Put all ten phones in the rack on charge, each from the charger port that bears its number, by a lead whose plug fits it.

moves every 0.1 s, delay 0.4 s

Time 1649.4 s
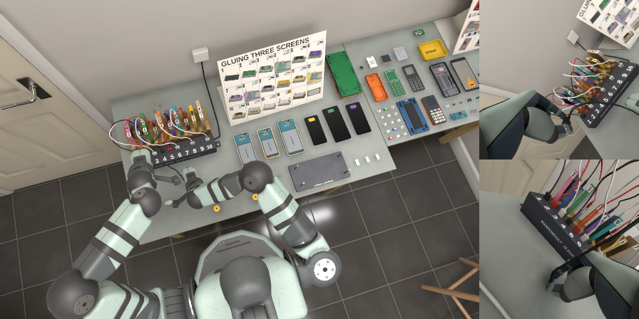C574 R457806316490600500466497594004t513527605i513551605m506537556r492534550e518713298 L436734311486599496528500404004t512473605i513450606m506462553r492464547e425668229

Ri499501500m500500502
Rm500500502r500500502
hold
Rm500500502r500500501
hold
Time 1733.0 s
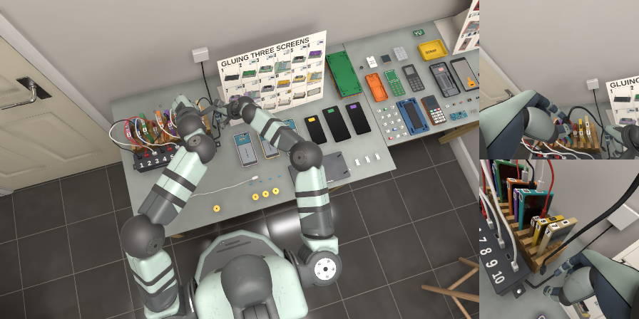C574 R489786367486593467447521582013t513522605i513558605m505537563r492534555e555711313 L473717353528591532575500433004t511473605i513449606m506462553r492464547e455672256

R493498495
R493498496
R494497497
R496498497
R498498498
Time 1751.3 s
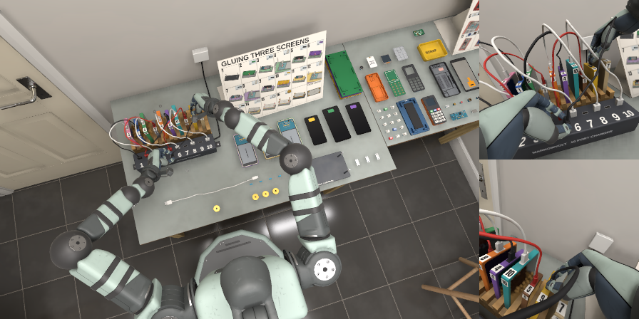C574 R464771374453587487471499596000t514531604i514548606m505538553r492536547e546712311 L444784334554579530549500413004t511472604i513449606m506462553r492464547e405701250

R501505497
R501503497
R501502498
R501501498
hold
R501500497
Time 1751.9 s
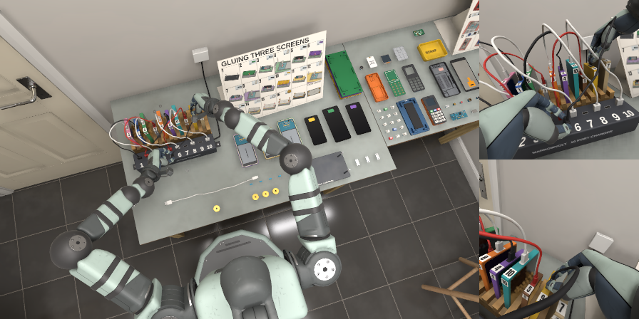C574 R464771374453587487471499596000t514531604i514548606m505538553r492536547e546712311 L444784334554579530549500413004t511472604i513449606m506462553r492464547e405701250

hold
R501500498
hold
hold
R502499499
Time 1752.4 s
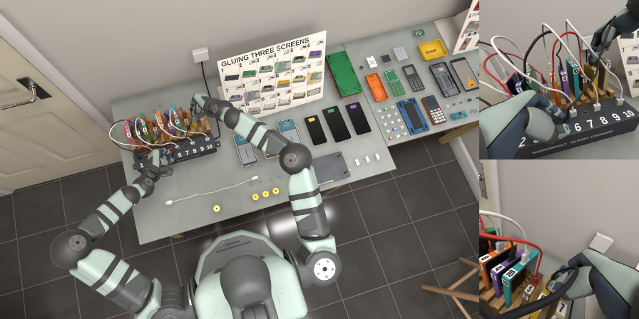C574 R463771374453587487471499596000t513531604i514548606m505538553r492536547e546712311 L444784334554579530549500413004t511472604i513449606m506462553r492464547e405701249

hold
hold
R501500498 Lt502492498
hold
hold
hold
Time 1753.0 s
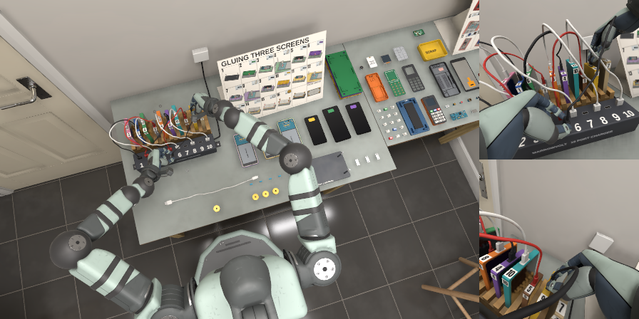C574 R464771374453587486471500596000t513531604i514548606m505538553r492536547e546712311 L444784334554579530549500413004t511472604i513449606m506462553r492464547e405701249

R501501499t502521491i504478489
R501502499
R501504499
R502504498i504478490
R502504498
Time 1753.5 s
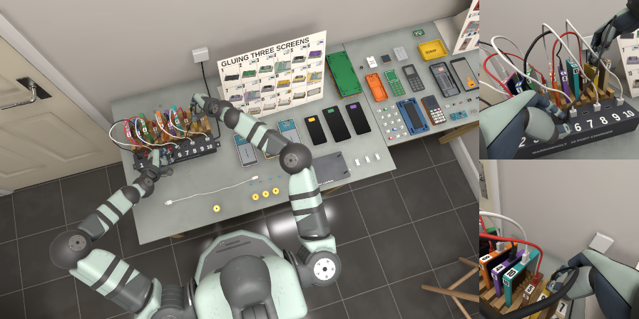C574 R464771374453587486471500596000t513531604i514548606m505538553r492536547e546712311 L444784334554579530549500413004t512473604i513449606m506462553r492464547e405701249

R501505498
hold
R501505498
R501506498
hold
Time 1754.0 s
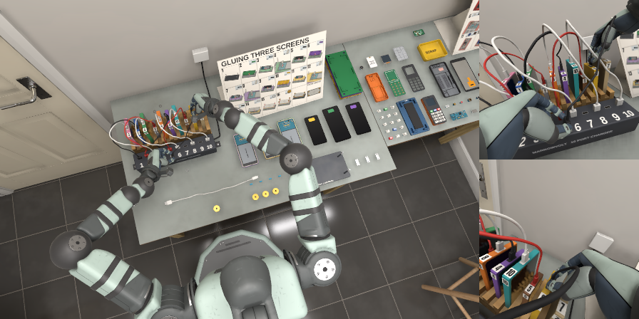C574 R464771374453587487471499596000t514531604i514548606m505538553r492536547e546712311 L444784334554579530549500413004t512473604i513449606m506462553r492464547e405701250

hold
hold
R501506498
hold
hold
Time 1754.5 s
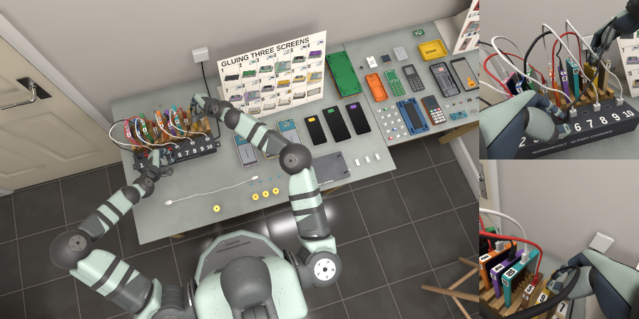C574 R464771374453587487471499596000t514531604i514549606m505538553r492536547e546712311 L444784334554579530549500413004t512473604i513449606m506462553r492464547e405701250

hold
R501506498
hold
hold
hold
R502506498t501523490i504475488
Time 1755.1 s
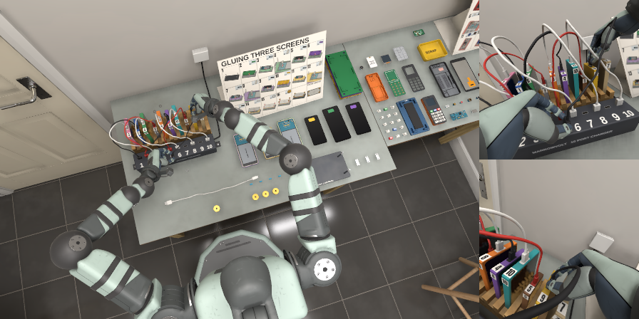C574 R463771374453587487471499596000t514531604i514549606m505538553r492536547e546713311 L444784334554579530549500413004t512473604i513449606m506462553r492464547e405701250

R502507498 Lt500491498i502510497
hold
R501508498
hold
hold
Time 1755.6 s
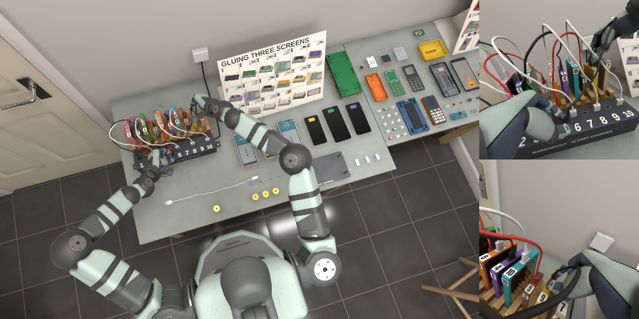C574 R464771374453587487471499596000t514531604i514548606m505538553r492536547e546713311 L444784334554579530549500413004t512473605i513449606m506462553r492464547e405701250

R502506498
R502507498
hold
R501508498
hold
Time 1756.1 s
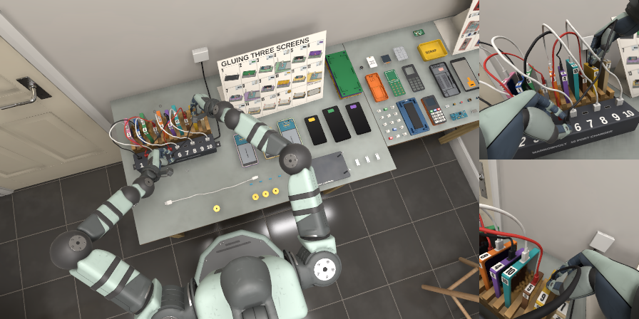C574 R464772374453587487471499596000t514531604i514548606m505538553r492536547e546713311 L444784334554579530549500413004t511473605i514450606m506462553r492464547e405701250

hold
Lt503491497i501509497
R501509498
hold
hold
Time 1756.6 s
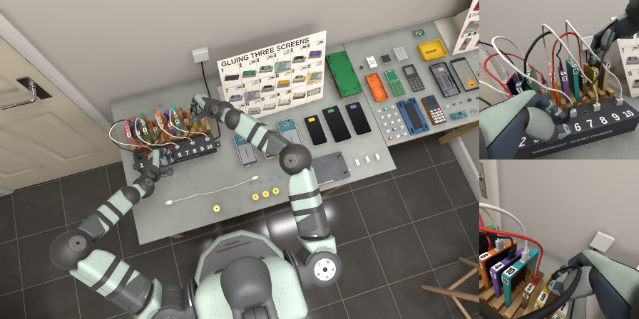C574 R464772374453587487471499596000t514531604i514548606m505538553r492536547e546713311 L444784333554579531549500413004t511473605i514450606m506462553r492464547e405701250

hold
hold
hold
hold
hold
hold
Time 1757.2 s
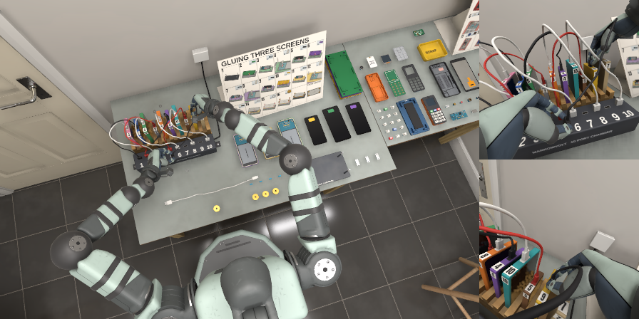C574 R463772374452587487471499596000t514531604i514548606m505538553r492536547e546713311 L444784333554579530549500413004t512473604i514450606m506462553r492464547e405701250

R501502499
R502503498
R501503498t501517493i503481492m500500501r500500501
R502502498t500507498i501492497m500500504r500499504
Rt499496500i499503499m500499505r500500506
Rt499492500i499508499m500499507r500498507
Rt499491500i499508499r500499504
R501499499t499494500i499507500m500499503r500499502
Rt500498500i500502500m500500502r500500501
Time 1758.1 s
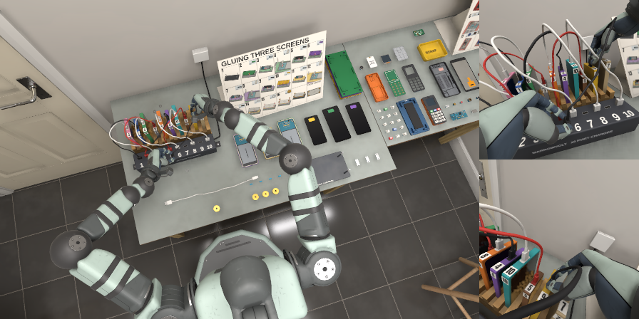C574 R464772374453587487471499596000t514530604i513549606m505538554r492535549e546713311 L444784334554579530549500413004t512473604i514450606m506462553r492464547e405701250

Ri500499500
Rt500501500
hold
hold
hold
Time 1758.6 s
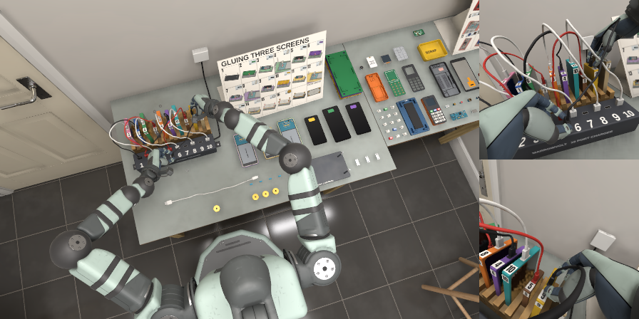C574 R464773374453587486471500596012t513522604i513557605m506537562r492534555e546713311 L444784334554579530549500413004t512473604i514450606m506462553r492464547e405701249

hold
R502499499
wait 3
R502498499
R503497499
R504496500
R505495500
R505495500
R504495499
R504496499
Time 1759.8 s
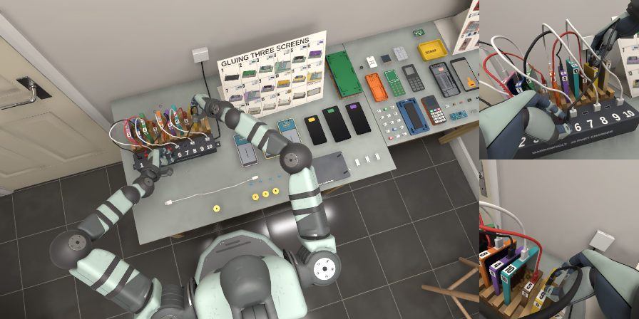C574 R464772374453587486471500596011t513523604i513556605m506537562r492534556e546713311 L444784334554579530549500413004t512473604i514450606m506462553r492464547e405701249

R505496499 Lt500491498
R505496500
R505495500
R505495500
R506495500
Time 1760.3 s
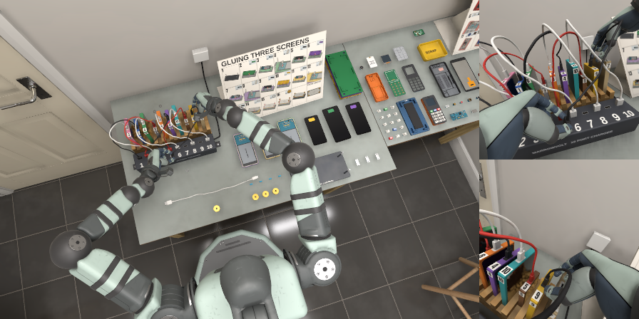C574 R466770374453587486471500596011t513523604i513556605m506537562r492534556e548711311 L444784334554579530549500413004t512473604i514450606m506462553r492464547e405701249

R506495500
R505495500
R505496500
R505496500
R505496500 Lt502490497
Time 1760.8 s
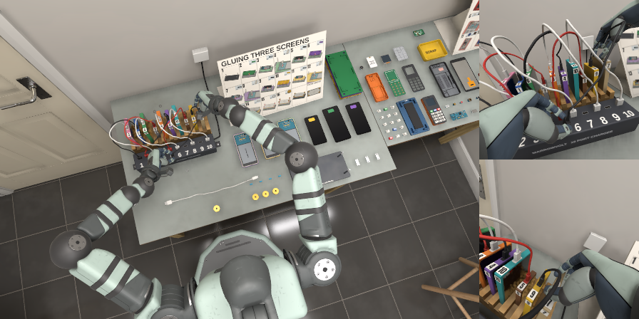C574 R468768375453587486471500596011t513523604i513556605m506537562r492534556e550709311 L444784334554579530549500413004t511473605i514450606m506462553r492464547e405701249

R505496500
R505496500
R505495500
R506495500
R506495500
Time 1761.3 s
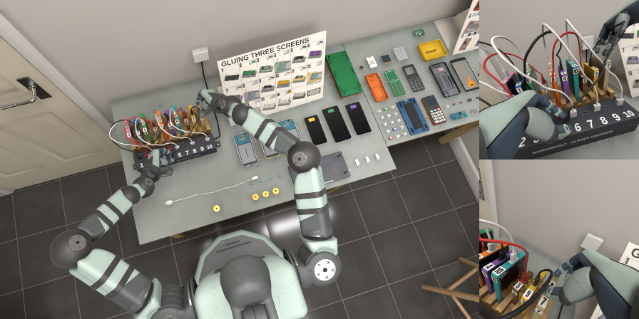C574 R470766376453587486471500596011t513523604i513556605m506537562r492534556e551708311 L444784334554579530549500413004t511473605i514450606m506462553r492464547e405701249

R504496499
hold
hold
hold
B500496500
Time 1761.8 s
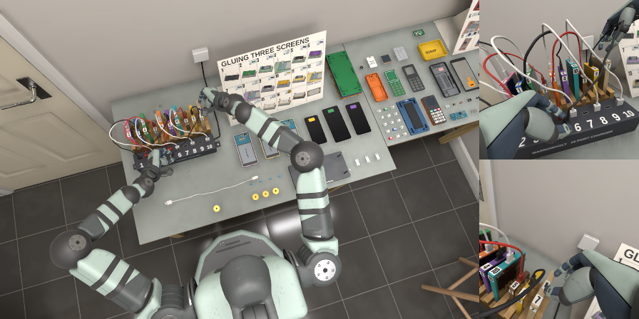C574 R472764376453587486471500596011t513523604i513556605m506537562r492534556e553707311 L444784334554579530549500413004t511473605i514450606m506462553r492464547e405701249

B499485500
B497469500
B496454500
B496445499
B496443499
R500500499 B496448499
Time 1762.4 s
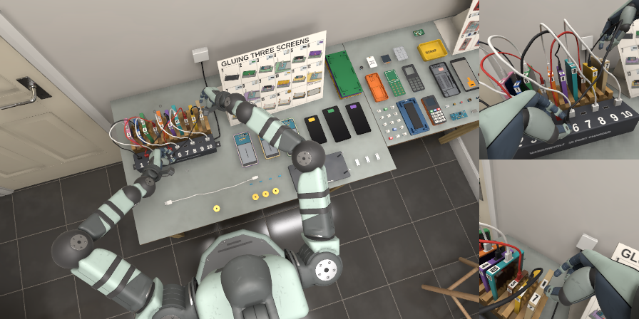C574 R474764377454588486471500596011t513523604i513556605m506537562r492534556e555707311 L446784334554578531549500413004t511473605i514450606m506462553r492464547e407701250

Lt503491498 B496458500
B498472500
hold
hold
hold
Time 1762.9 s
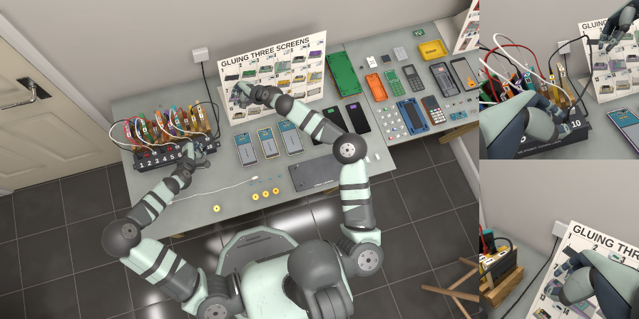C574 R506764384453587486471500596011t513523604i513556605m506537562r492534556e585707318 L477784341553579530549500413004t512473605i514450606m506462553r492464547e437701257

hold
hold
hold
hold
hold
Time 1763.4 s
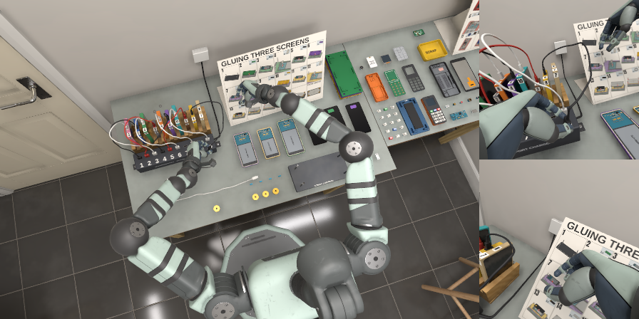C574 R506764384454588486471500596011t513523604i513556605m506537562r492534556e588707318 L478784341554578530549500413004t513473605i514450606m506462553r492464547e439701257

Lt500490497
hold
hold
R502499497500499500500 L501498499501498500500
R503499496501498499500 L500498498501495500500
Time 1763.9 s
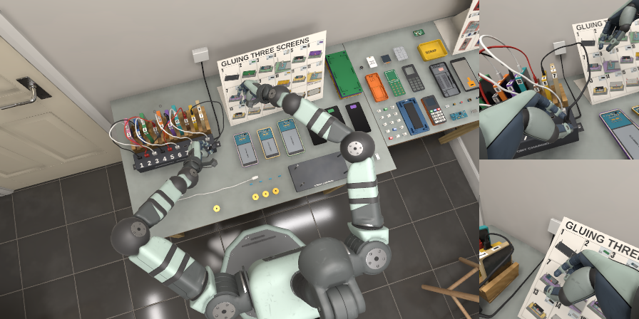C574 R508764384453587486471500596011t513523604i513556605m506537562r492534556e588707318 L479784341554579530549500413004t513473605i514450606m506462553r492464547e440701257

R503499495501496499500 L499498497502492499500
R503499493502495498500 L498498497502489499500
R503499492502494498500 L497499497503487499500
R503499492502493498500 L498498497503486499500
R504499492502493497500 L498499496503486499500
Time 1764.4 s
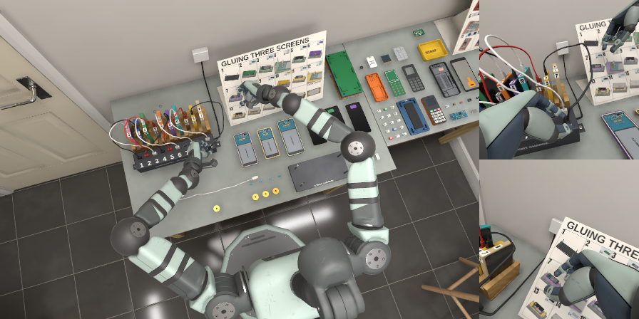C574 R508764383454588486470499595011t513523604i513556605m506537562r492534556e588707318 L478784341553578534553501415004t512473605i513450606m506462553r492464547e440701257

R504499492502493497500 L498499497503485499500
R503499491502493498500 L498500497503485499500
R503500491502493498500 L499500497503485499500
R503500492502493497500 L499500497503485499500
R503500491502493497500 L499500497503485499500
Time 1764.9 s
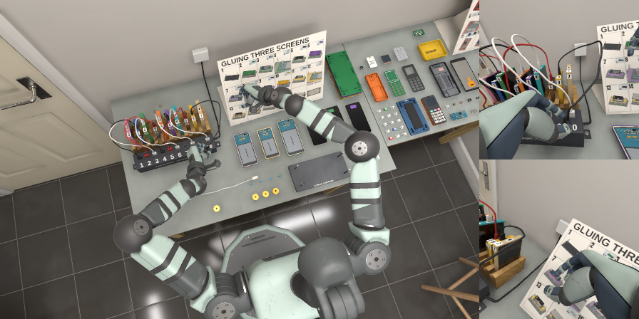C574 R509764379461591484458498591011t513523604i513556605m506537562r492534556e591705318 L476783340543575551573504432004t512473605i513450606m506462553r492464547e442700260

R502500491501493498500 L499500498503485499500i501510497
R502500492501494498500 L499500498503485499500
R501501492502494498500 L498500499503485499500t502488496i502512496
R501502491502494498500 L498500500503485499500t502486495i502513495
R501503491502494498500 L498500501503485499500t502488496i502512496
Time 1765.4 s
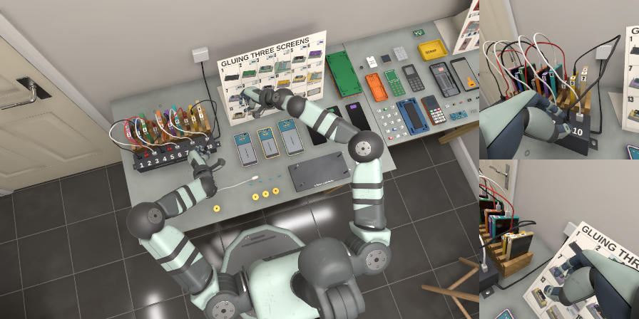C574 R511764376466593483448497585011t513523604i513556605m506537562r492534556e592703317 L475783340531571563587505452004t512473605i513450606m506462553r492464547e449699267

R501504491501494498500 L499500501503485499500t502487496i502513495e530507520
R501506491501495498500 L499501501503485499500t501489497i502512496e534503518
R500507491502495498500 L498501502503485499500t501491497i501509497e536502515
R500507491502494498500 L498501502503484499500e535502513
R500507490502494497500 L499501502504485499500e533503511
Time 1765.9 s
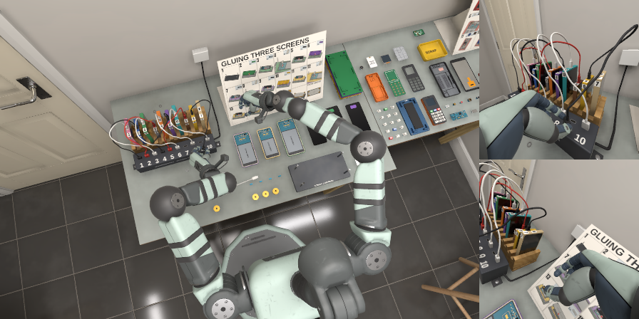C574 R511766372472594482438496579011t513523604i513556605m506537562r492534556e593702317 L473784340515567573597505476004t512472604i513450606m506462553r492464547e461703278

R500507490502494497500 L499502502503485499500e531505509
R499509488502494498500 L499503504503485499500e529506508
R498512487502491497500 L498503506503486499500e527507507
R498517486503488496500 L498504508503487499500e526509506
R497521485503488495500 L497506510502489499500e523511505
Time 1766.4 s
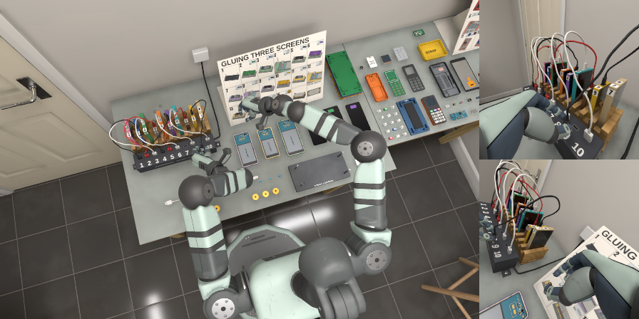C574 R511770368478596482431497572011t513523604i513556605m506537562r492534556e593702317 L472784342496563578600503502004t512473604i513450606m506462553r492464547e478704285

R496520487503489496500 L497508511502491499500e520512504
R496517490503491497500 L497507510501494499500
R497513493502494497500 L498505508e509508502
R498507496501497498500 L498502504500500500500
hold
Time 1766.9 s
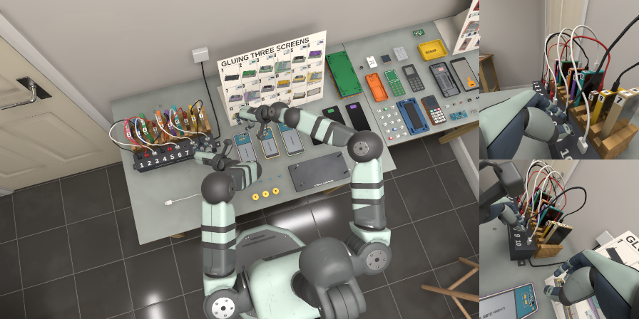C574 R511778361487598484419499558011t513523604i513556605m506537562r492534556e591703317 L470787347479559578597501525004t512473604i513450606m506462553r492464547e492707289

hold
hold
hold
hold
hold
R499499499
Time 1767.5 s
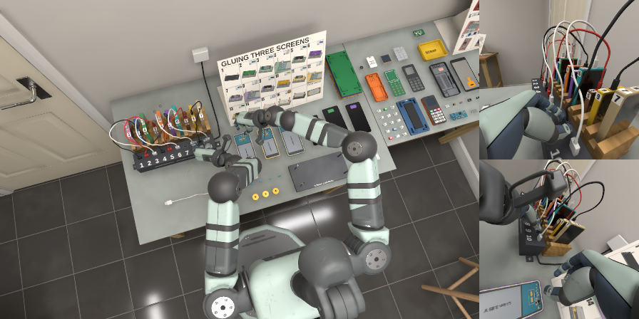C574 R510783360491598485415500552011t513523604i513556605m506537562r492534556e589705318 L469789350477559577596500528004t512473604i513450606m506462553r492464547e496710289

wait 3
L500500499
R500499498 L500500499499500501500
L500500500498500501500
L500500500498500501500
L500500499498500501500
L500500499
L499500499499500500500
